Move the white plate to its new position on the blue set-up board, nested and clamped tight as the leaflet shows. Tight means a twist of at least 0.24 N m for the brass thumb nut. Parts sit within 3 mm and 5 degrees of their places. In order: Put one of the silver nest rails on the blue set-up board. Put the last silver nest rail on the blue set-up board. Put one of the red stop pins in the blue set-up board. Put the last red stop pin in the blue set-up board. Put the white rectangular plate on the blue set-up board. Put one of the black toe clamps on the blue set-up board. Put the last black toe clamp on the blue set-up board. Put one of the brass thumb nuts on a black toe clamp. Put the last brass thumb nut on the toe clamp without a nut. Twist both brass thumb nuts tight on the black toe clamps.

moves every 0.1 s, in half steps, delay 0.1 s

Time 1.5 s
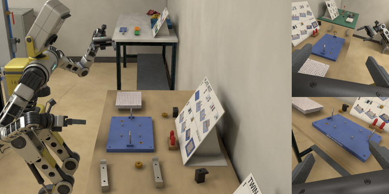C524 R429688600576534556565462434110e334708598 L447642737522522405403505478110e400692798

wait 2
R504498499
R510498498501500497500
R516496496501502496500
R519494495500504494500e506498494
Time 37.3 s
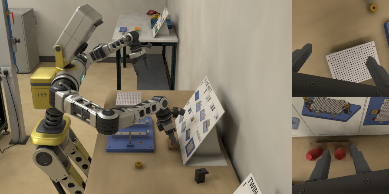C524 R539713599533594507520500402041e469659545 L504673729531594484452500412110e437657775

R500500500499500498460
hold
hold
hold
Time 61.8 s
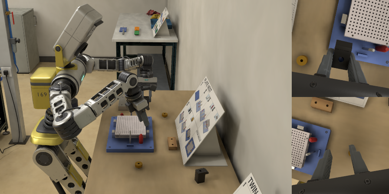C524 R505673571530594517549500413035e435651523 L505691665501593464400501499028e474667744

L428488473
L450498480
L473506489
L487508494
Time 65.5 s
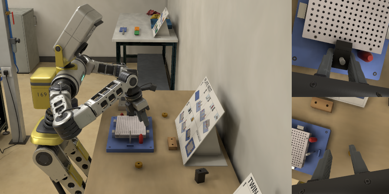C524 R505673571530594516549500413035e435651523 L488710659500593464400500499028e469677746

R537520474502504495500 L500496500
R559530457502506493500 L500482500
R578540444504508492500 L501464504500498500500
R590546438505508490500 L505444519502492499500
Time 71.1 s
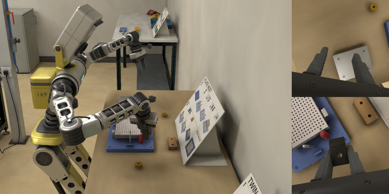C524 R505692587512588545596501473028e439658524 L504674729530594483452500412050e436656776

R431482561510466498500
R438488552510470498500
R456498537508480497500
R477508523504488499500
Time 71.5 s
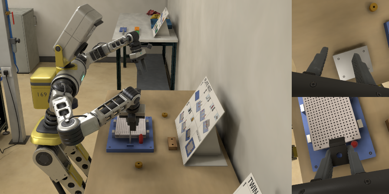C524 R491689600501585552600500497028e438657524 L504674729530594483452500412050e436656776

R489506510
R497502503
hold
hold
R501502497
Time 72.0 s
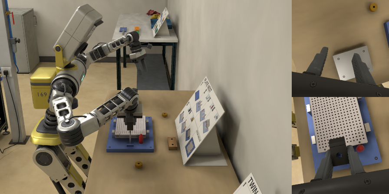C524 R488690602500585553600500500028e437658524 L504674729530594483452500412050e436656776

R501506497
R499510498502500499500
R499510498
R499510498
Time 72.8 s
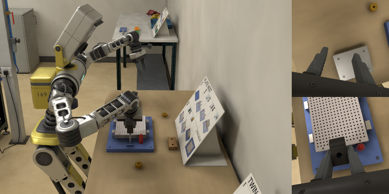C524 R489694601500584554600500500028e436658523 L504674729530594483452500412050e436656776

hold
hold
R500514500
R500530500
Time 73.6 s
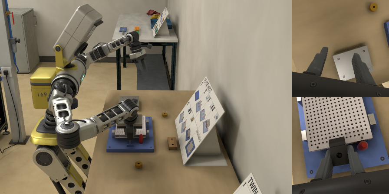C524 R489703601500584554600500501028e435660523 L504674729530594483452500412050e436656776

R500530500
R500518500
R500512500
R500510500
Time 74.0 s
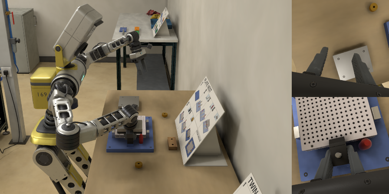C524 R489709601500584554600500501028e435662523 L504674729530594483452500412050e436656776

R500506500
hold
hold
R500500500
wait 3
R500500500500500500515
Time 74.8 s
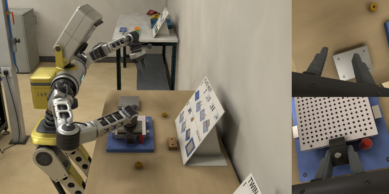C524 R489710601500584554600500500028e435662523 L504674729530594483452500412050e436656776

hold
hold
hold
R500494500
R500480500
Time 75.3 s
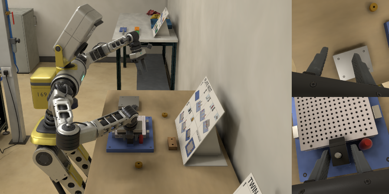C524 R489710601500584553600500500043e435662523 L504674729530594483452500412050e436656776

R501458504
R506432511498502501500
R517424530496508501500
R534440564495518504500
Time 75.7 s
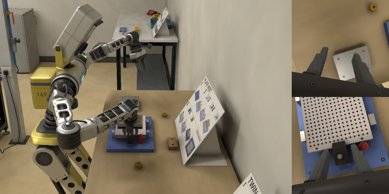C524 R489701602500585553600500500043e437661524 L504674729530594483452500412050e436656776

R550466591493524505500
R556494601491528503500
R556514603492530503515e601504580
R556524603494530502500
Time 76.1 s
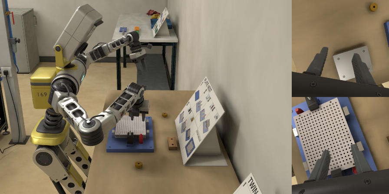C524 R499693620506588548599502483043e457663535 L504674729530594484452500412050e436656776

R558528602494530502500
R558528602494532500500
R556528603496532499500
R555530599496530499500
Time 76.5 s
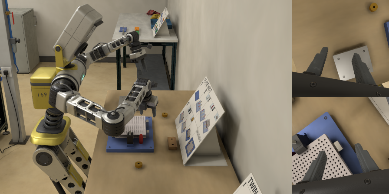C524 R512698643515590541592503461058e476664555 L504674729530594484452500412050e436656776

R554530595496528499500
R552528592497528499500
R548528585499526496500
R544530574499524496500
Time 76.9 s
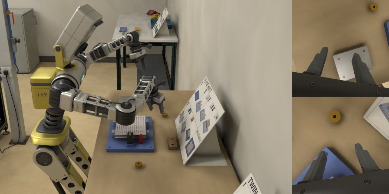C524 R523704664522592534581502442058e485664579 L504674729530594484452500412050e436656776

R536530559499520498500
R524530538499512498500
R513524519501506497500
R506514506
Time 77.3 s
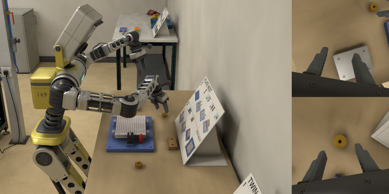C524 R531710678528592529572500431058e486665596 L504674729530594484452500412050e436656776

hold
hold
hold
R505510502
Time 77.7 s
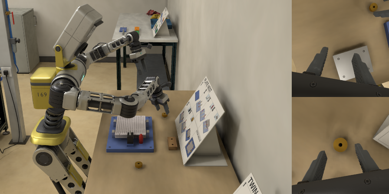C524 R531712678529591529571500430058e486666597 L504674729530594483452500412050e436656776

R508520505
R510526509
R510528509
R507524508
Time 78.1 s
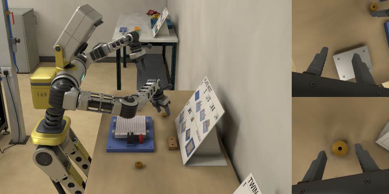C524 R533716680529591529571500430058e486668599 L504674729530594483452500412050e436656776

R505516507
R503506503
hold
hold
R502500499500502500460
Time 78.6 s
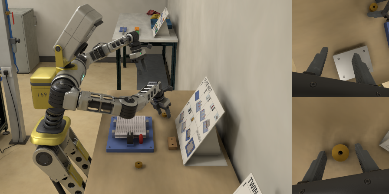C524 R534719681529591529571500430058e485669601 L504674729530594483452500412050e436656776

R500500500500502500460
R500500500500500500460
hold
hold
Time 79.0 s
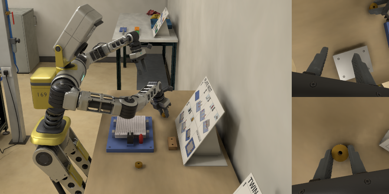C524 R534719681529591529571500430031e485669601 L504674729530594483452500412050e436656776

hold
R499482498
R495464498
R483442493
R465428485501498502500
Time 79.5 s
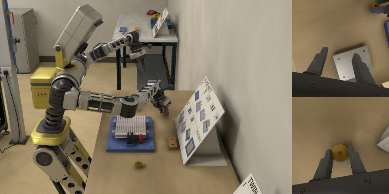C524 R534715681529591529571500430031e486667600 L504674729530594483452500412050e436656776

R441426472
R421436465500496500500
R407452459
R402464457499496503500
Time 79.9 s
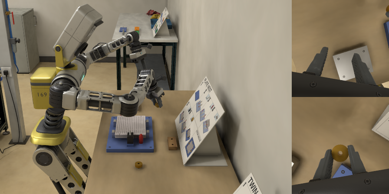C524 R522700675529591530572500431031e487661590 L504674729530594483452499412050e436656776

R402474457499496503500
R406482457498496501500
R416486462
R426492467501498502500
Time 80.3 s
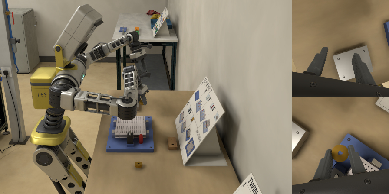C524 R501693666528591531574500433031e486660579 L504674729530594483452499412050e436656776

R448504478501498502500
R470512487
R487510494
hold
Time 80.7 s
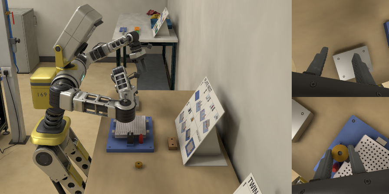C524 R489693661527591531575500434031e484660574 L504674729530594483452499412050e436656776

R498500501500498500500
hold
hold
R500500500
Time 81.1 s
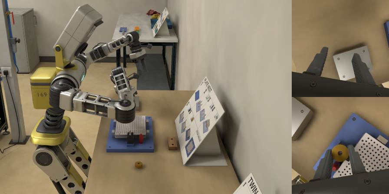C524 R488694660527591531575500434031e484660574 L504674729530594483452500412050e436656776

R501504502
R503510501
R501512502498500501500
R500510500
R500510500
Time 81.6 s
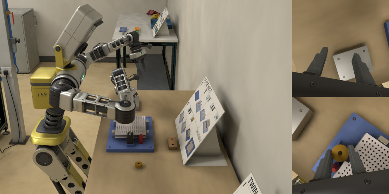C524 R488696661527591531575500434031e484661574 L504674729530594483452500412050e436656776

R500510500
R500512500
R500512500
R500512500
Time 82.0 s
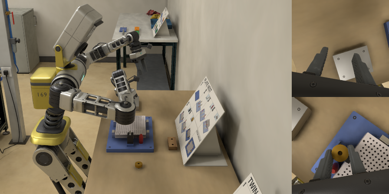C524 R488698661527591530575500434031e484663574 L504674729530594483452500412050e436656776

R500510500
R500508500
hold
hold
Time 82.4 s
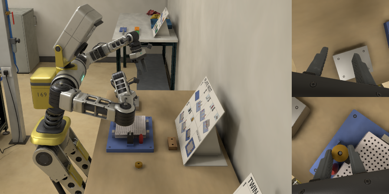C524 R488700661527591531575500434031e484664574 L504673729530594483452500412050e436656776

R500500500
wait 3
R500500500500500500516
hold
hold
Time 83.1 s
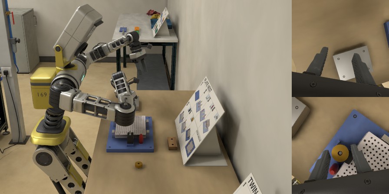C524 R488700661527591531575500434047e484664574 L504674729530594483452500412050e436656776

hold
R500498500
R500486500
R502472495
R505464466497504503500
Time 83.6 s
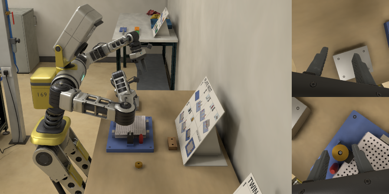C524 R488698661527591531575500434047e484663574 L504674729530594483452500412050e436656776

R507468430495506508500
R510480403495508510500
R512494387491508512511
R512504381490508512500
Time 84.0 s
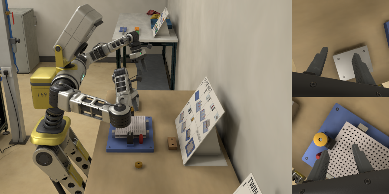C524 R490692644523594526572502431047e480660562 L504674729530594483452499412050e436656776

R512508379491510512500
R512508379491510512500
R512508381490510512500
R512510381490510512500
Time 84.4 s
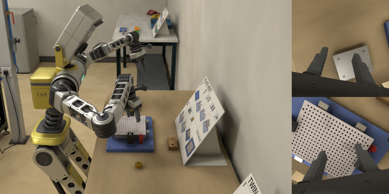C524 R493694617516597518567503426058e466660542 L504674729530594483452499412050e436656776

R512508381489510510500
R512508381489510510500
R513510383489510510500
R513514389489510510500
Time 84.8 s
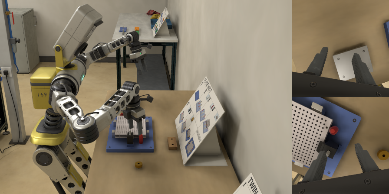C524 R495696590508599510561503420058e450658530 L504674729530594483452499412050e436656776

R511518396491508510500
R509526407492508507500
R509536418491506505500
R507546436493504505500
